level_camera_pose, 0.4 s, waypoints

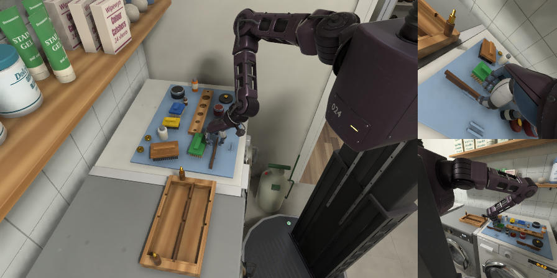R 20 691 648, 0 100 0, -98 0 19, 20, tips 12 23 104, 20 56 105, 5 55 105, -8 34 56, -18 33 50. Base. Camera 1603, 0 72 69, 100 1 0
R505673412500600500402500519020t500500500i500500500m500500500r500500500l500500500 B500500500

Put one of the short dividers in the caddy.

R505680412500600500402500519020t501500500
